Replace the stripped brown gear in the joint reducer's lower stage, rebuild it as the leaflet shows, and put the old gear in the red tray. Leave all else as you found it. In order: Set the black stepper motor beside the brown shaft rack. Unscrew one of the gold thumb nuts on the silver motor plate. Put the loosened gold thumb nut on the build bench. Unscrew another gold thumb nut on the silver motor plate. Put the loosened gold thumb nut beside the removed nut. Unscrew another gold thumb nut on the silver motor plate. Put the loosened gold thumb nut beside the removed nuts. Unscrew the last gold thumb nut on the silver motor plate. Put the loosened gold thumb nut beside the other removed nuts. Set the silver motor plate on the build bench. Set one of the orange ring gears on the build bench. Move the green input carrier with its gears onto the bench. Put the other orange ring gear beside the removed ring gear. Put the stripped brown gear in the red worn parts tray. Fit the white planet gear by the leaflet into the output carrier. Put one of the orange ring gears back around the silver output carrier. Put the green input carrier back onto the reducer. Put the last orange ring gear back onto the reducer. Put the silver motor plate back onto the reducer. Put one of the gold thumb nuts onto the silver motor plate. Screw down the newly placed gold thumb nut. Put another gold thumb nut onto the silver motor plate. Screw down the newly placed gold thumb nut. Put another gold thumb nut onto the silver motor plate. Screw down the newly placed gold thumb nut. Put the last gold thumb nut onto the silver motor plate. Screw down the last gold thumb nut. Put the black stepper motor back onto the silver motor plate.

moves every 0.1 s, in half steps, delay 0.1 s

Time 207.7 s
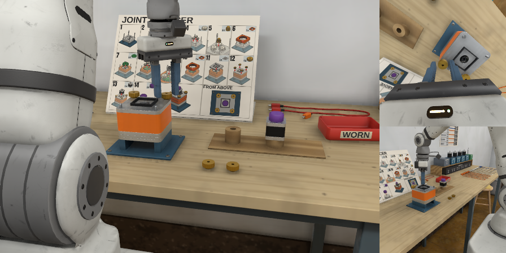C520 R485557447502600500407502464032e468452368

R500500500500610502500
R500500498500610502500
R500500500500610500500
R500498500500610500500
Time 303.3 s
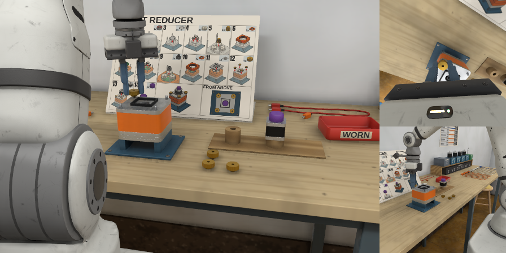C520 R466557452498600501594501534023e462452370

R500498500500396500500
R500498498500392500500
R500496498500390500500
R500496500500390500500
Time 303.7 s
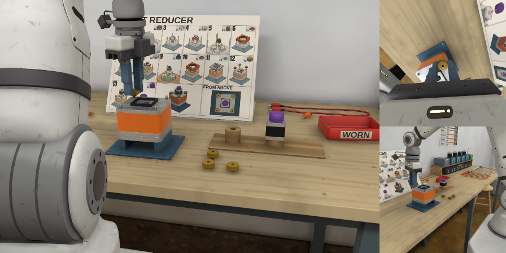C520 R466557452499600499551501586023e462452370

R500498500500390500500
R500498500500390500500
R500500500500390500500
R500500500500390500500
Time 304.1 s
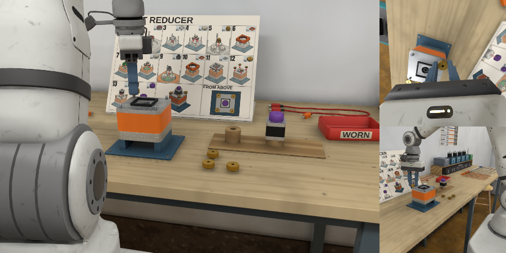C520 R466556452500600499476501597023e462452370

R500500500500390500500
R500498502500390500500
R502498502500390500500
R502498502500390500500
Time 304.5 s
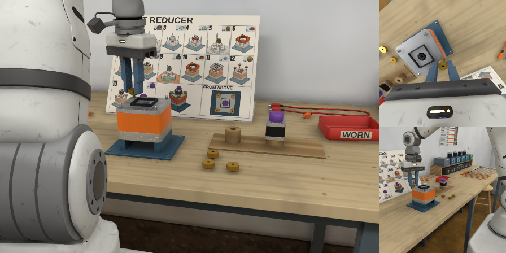C520 R466556452501600499415501552023e462452370

R502498500500390500500
R502498502502390500500
R500500500502390500500
R500500500500390500500
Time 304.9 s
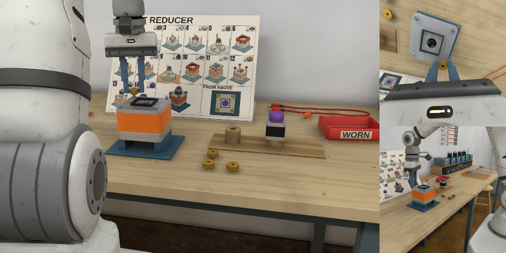C520 R466556452501600499403501477023e462452370

R500500500500390500500
R500500500500390500500
R500500500500390500500
R500500500500390500500
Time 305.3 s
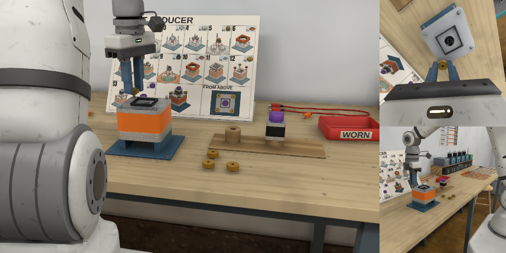C520 R466556452501600500447501415023e462452370

R500500500500390500500
R500498500502390500500
R498498500502390500500
R498498500500390500500
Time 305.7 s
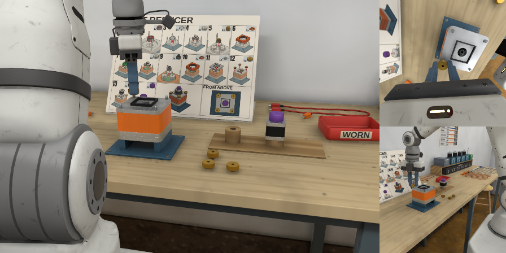C520 R466556451500600501522501402023e462452370

R500500500500392500500
R502500500500402500500
R500500498500416500500
R500500498500448500500
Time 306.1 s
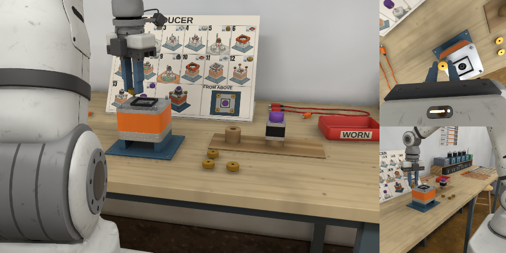C520 R466556452499600501582501443023e462452370

R500500500
hold
hold
hold
hold
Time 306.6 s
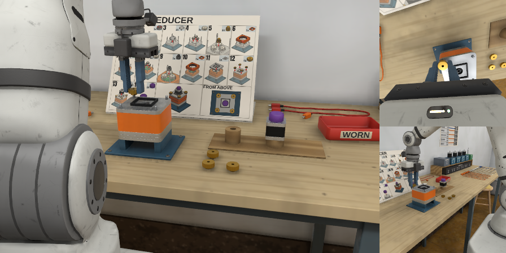C520 R466556452499600501593501463023e462452370

hold
R500496500
R500492500
R500488500
R500488500
hold
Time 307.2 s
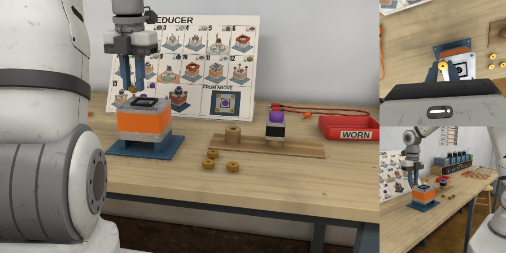C520 R466555452499600501593501463023e462452369

R500496500
hold
hold
R500496500500504500500
R500490500500512500500
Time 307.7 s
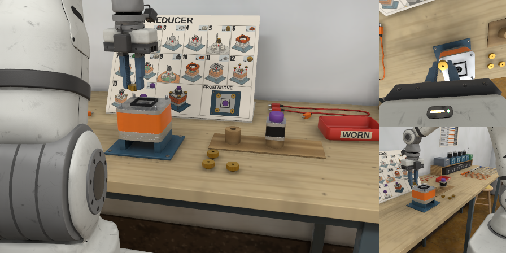C520 R466554452499600501593501463023e462452369

R502486498500520500500
R506484497500526500500
R517488492500532500500
R526492487500538500500
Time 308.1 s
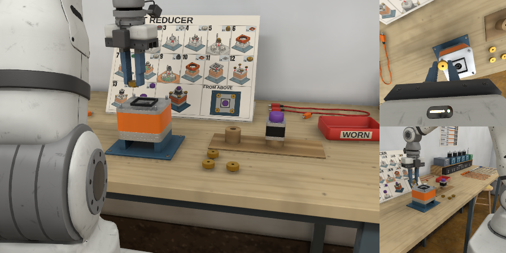C520 R467551451499600501586501449023e462451367

R530496481500540500500
R532498482500540500500
R532500482500538500500
R534500482500540500500
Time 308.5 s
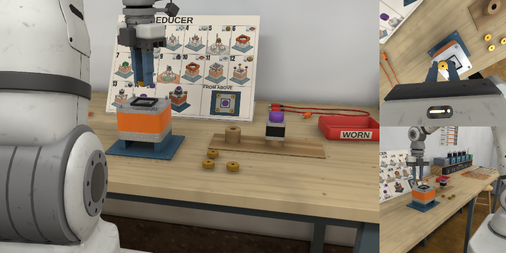C520 R473551448499600501569502427023e464450365

R537500480500540498500
R537500480498540498500
R537502480498538500500
R537502480500538500500
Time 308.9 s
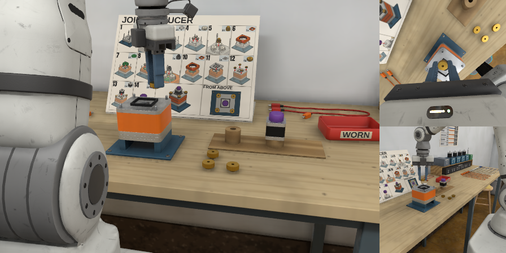C520 R480551444500600501546501411023e466449362

R537502478500540500500
R535500478500540500500
R535502480500540500500
R535502480500540498500
